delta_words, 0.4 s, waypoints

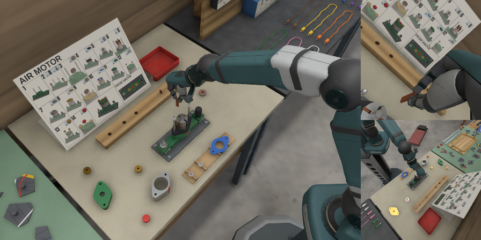R -9 803 660, 2 100 1, -75 0 66, 0, tips 15 37 125, 16 58 126, 6 45 64. Base. Camera 964, 0 82 58, 100 0 0

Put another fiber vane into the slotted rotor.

R right 5 up 4 near 35 tipnear 1t503510497i501490497m500500500 B500500500
